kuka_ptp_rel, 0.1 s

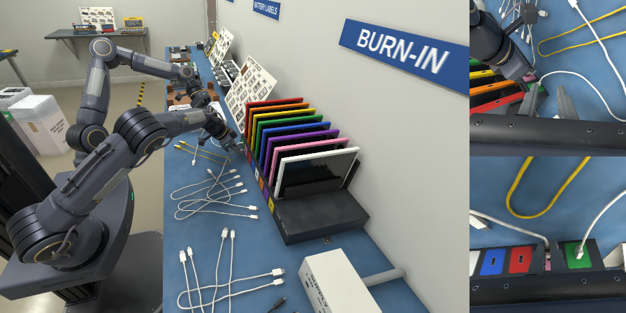R joints -29 63 15 65 -67 52 71, 632 115 32, 57 0 -82, 1 100 0, 7. L joints 49 28 46 90 4 52 14, 538 243 119, 35 -61 -71, -35 62 -71, 27. Torso joints 400. Base. Camera 432 -585 607, 20 74 -64, 97 -24 1

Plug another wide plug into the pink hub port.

R: PTP_REL {A1 0.07, A2 0.18, A3 0.04, A4 -0.38, A5 0.08, A6 0.05, A7 -0.28}
R: GRIP(5.0)
